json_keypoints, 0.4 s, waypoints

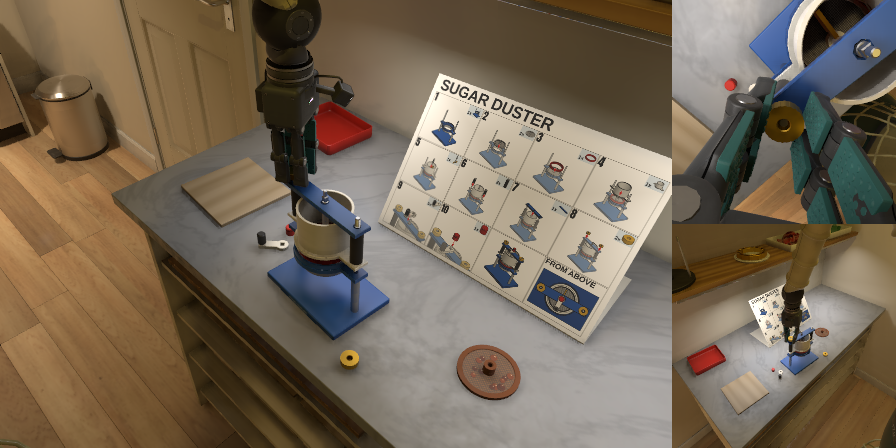R 568 -372 217, 0 0 -100, -100 -1 0, 24. Base. Camera -46 -654 680, 72 25 -65, 33 -94 0
{"arm": {"points": [567.5, -371.9, 336.8, 590.1, -371.7, 216.9, 546.1, -372.1, 216.7]}, "base": [0.0, 0.0, 0.000]}

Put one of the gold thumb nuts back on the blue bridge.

{"arm": {"points": [568.0, -369.7, 338.4, 578.6, -383.9, 218.4, 558.2, -356.0, 218.3]}}
